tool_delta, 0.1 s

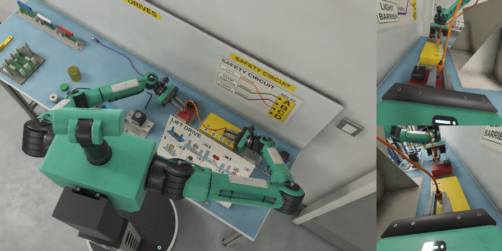R 249 1551 641, -77 41 48, 53 0 85, 15. L 39 1555 775, 78 22 -58, -59 0 -81, 14. Base. Camera 1637, 4 92 40, 100 -4 0

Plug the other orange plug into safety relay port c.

R494499503499500500485 L494499502499500501486 B500500500
